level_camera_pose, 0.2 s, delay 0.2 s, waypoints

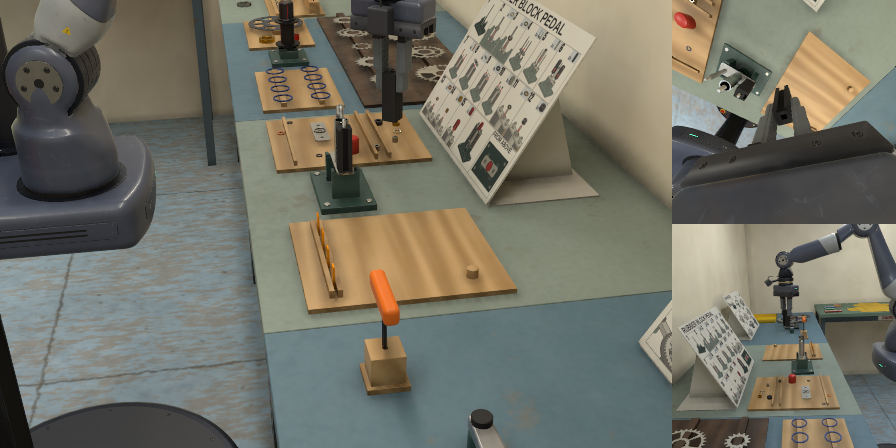R 74 383 1146, 0 100 0, 84 0 -54, 22. Base. Camera 1456, -1 47 88, 100 2 0
R518596536500600500584500446022 B500500500

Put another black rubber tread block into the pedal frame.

R515593541500600500591500459019
